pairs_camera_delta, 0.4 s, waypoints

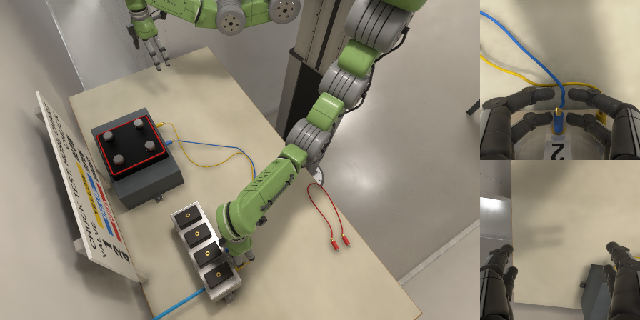R -321 -385 1043, -1 51 86, 65 66 -38, 126, tips 18 -74 147, 18 74 147, -18 74 147, -18 -74 147. L -12 255 846, -2 50 86, 47 77 -44, 15, tips 19 17 130, 18 -14 130, -18 -17 130, -18 16 130. Base. Camera 895, 1 -51 -86

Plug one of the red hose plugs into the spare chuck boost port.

R: position x=+0 y=+0 z=+0 | L: position x=+0 y=-2 z=-3 rotation rx=+0.0 ry=-0.1 rz=+0.0 grip=+8 thumb thumb_x=+0 thumb_y=+3 thumb_z=+0 index index_x=+0 index_y=-6 index_z=+0 middle middle_x=+0 middle_y=-3 middle_z=+0 ring ring_x=+0 ring_y=+4 ring_z=+1 | base forward=+0 left=+0 turn_left=+0.0
